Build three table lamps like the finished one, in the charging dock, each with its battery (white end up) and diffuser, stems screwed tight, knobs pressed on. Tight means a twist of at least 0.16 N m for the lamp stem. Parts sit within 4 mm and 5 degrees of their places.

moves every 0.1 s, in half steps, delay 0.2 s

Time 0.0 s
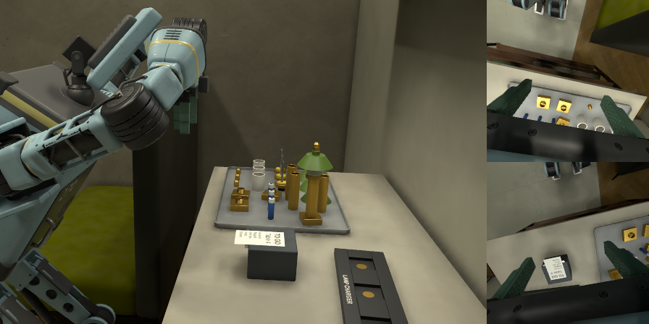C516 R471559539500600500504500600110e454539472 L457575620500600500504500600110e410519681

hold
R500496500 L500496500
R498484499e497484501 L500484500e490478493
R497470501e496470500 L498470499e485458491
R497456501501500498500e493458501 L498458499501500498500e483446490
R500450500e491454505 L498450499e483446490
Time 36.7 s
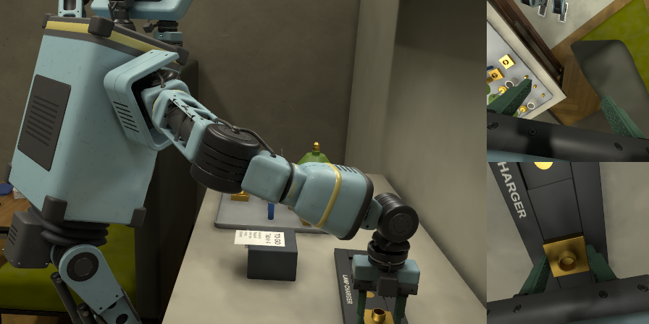C516 R570630449500600500599500489055e497550446 L440540666500600500436500577110e363475671

R494500495
R491498496499500502500
R489500495
R487504494
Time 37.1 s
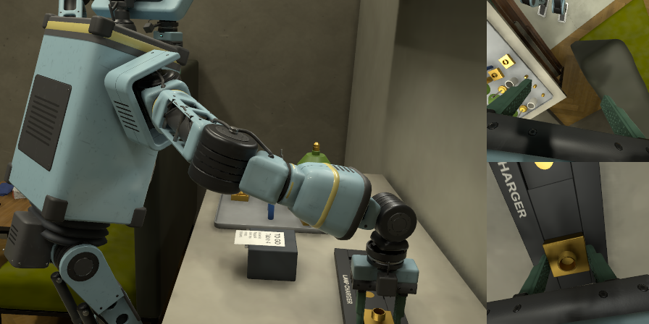C516 R570630449502600500599498489055e495551446 L440540667500600500436500577110e363475671

R487506494
hold
R489508495
R493508497499502502500
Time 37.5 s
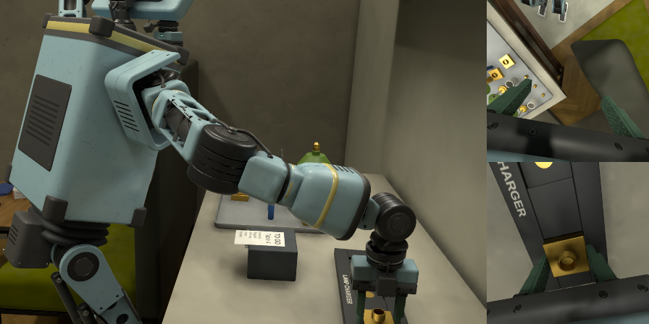C516 R570630448502600500599498489055e495551446 L440540667500600500436500577110e363475671

R495506496499504502500
R497506497
R502506496499502502500
R502506496499498502500
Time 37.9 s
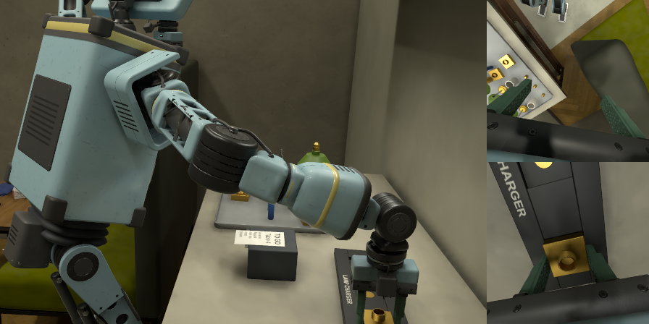C516 R570630448501600500599499489055e496550446 L440540666500600500436500577110e363475671

R503506497498494499500
R500504496498490499500
R497506497499494497500
R497506497501500498500
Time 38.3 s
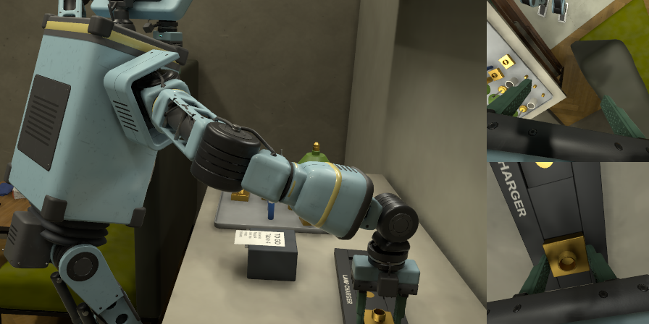C516 R570630449500600500600500492055e497550446 L440540667500600500436500577110e363475671

R499504497500504500500
R499504497498510499500
R499506497499510497500
hold
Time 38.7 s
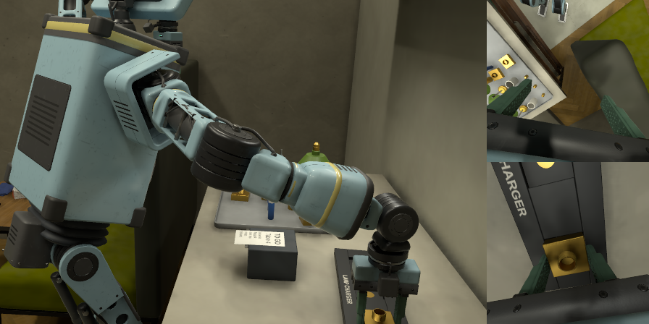C516 R570630449500600500599500490055e497550446 L440540666500600500436500577110e363475671

R499504497
R499504497500498500500
R499506497500494500500
R499506497498490499500
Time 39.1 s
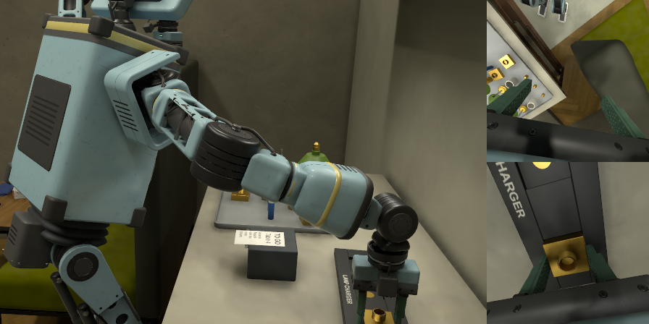C516 R570630449500600500599500488055e497550446 L440540666500600500436500577110e363475671

R499504497
hold
R496506498
R497506501
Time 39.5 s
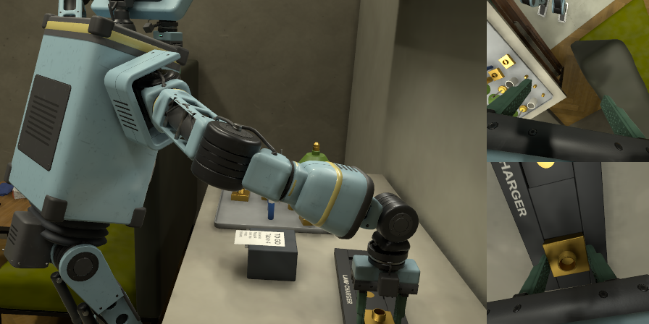C516 R570630449500600500600500492055e497549446 L440540666500600500436500577110e363475671

R497504503
hold
R496506505
R498504508
R498504510
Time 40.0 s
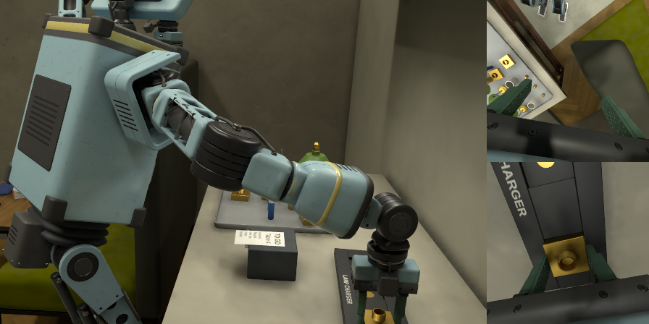C516 R570630449501600499600499492055e497549446 L440540666500600500436500577110e363475671

R499504511
R501504507
R502504505503502499500
R504504502503504499500
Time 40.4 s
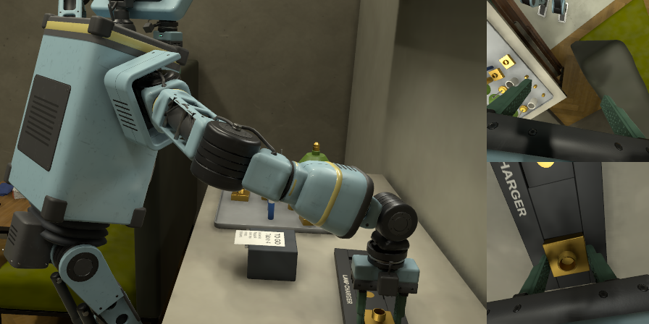C516 R570630449501600499600499492055e497549446 L440540666500600500436500577110e363475671

R503502499503506499500
R503502497501504498500
R502502496
R502504496499498497500
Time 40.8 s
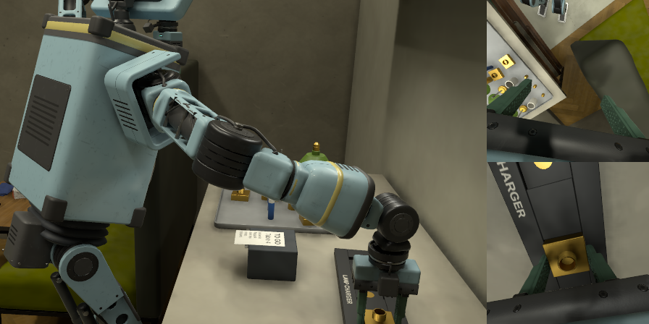C516 R570630449500600500599500489055e497549446 L440540666500600500436500577110e363475671

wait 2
R504504495
R505504494
R504504491
hold
R504506491
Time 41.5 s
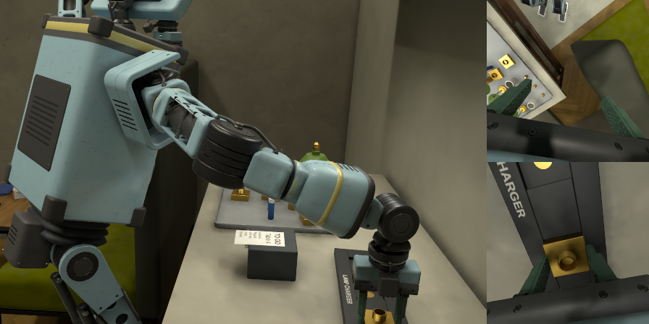C516 R570630448500600500599500489055e497549447 L440540667500600500436500577110e363475671

R506506492
R506504492
R503502493498500499500
R503500495498504499500
R499498497498506499500
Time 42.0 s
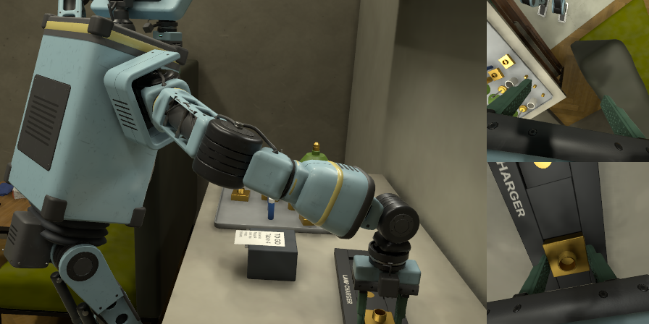C516 R570630448500600500599500489055e497549447 L440540667500600500436500577110e363476671

R498498499
R497500501498502499500
R498504499498496499500
R498506499500494500500
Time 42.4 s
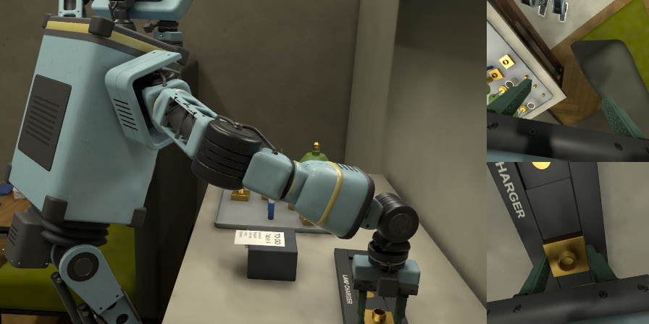C516 R570630449500600500599500487055e497549446 L440540666500600500436500577110e363475671

R498506499500496500500
hold
R498504499
R499504497500502500500
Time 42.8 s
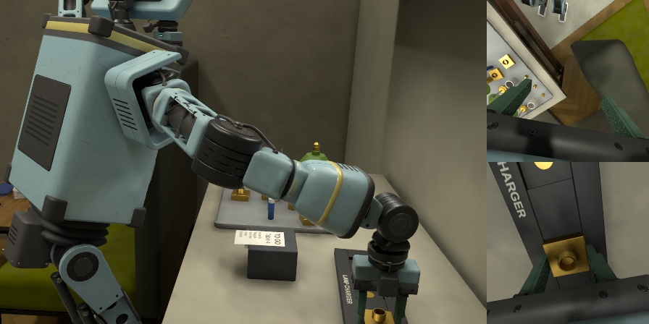C516 R570630449500600500599500490055e497549446 L440540666500600500436500577110e363475671

R498504499
R498504499498502499500
R498504499498504499500
hold
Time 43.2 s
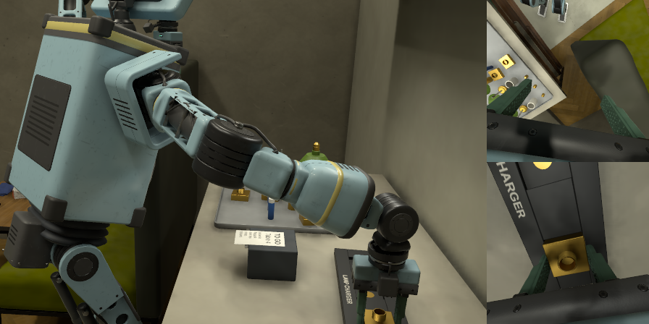C516 R570630449500600500599500488055e497549446 L440540666500600500436500577110e363475671

R497506501501496498500
R499504502501492498500
R497504501500496500500
R497504501500502500500
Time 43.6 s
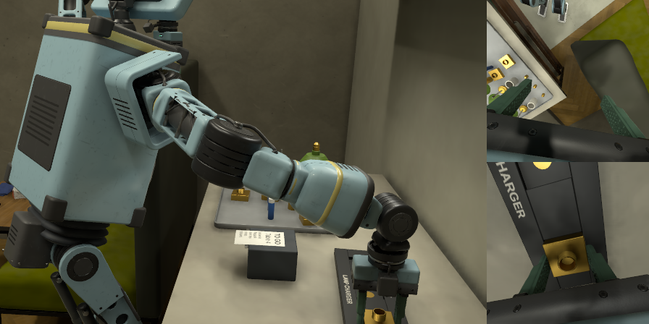C516 R570630449501600500599499489055e497548446 L440540666500600500436500577110e363475671

R499504502
R499504502500504500500
hold
hold
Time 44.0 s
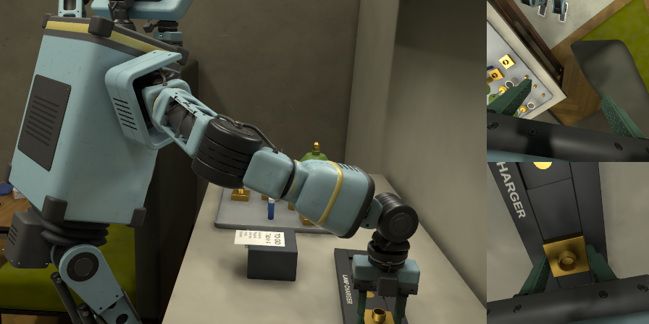C516 R570630449500600500599500488055e497548446 L440540666500600500436500577110e363475671

R500504504501496498500
R503504503501494498500
hold
R501504503498502499500
